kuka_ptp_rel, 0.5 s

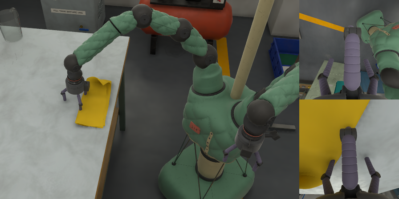R joints 22 32 13 71 -24 56 -116, 582 -450 824, 4 -3 -100, 97 26 3, 102. L joints 3 -8 3 112 -21 73 4, 369 302 1046, 0 0 -100, 0 -100 0, 102. Torso joints 96. Camera 1048 569 2027, -46 -50 -73, -77 64 4

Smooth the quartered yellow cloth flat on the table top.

R: PTP_REL {A1 0.58, A2 5.38, A3 -3.03, A4 -7.27, A5 1.24, A6 4.30, A7 -2.81}
R: GRIP(101.7)
L: PTP_REL {A1 0.00, A2 -0.06, A3 0.00, A4 0.05, A5 0.00, A6 0.00, A7 -0.01}
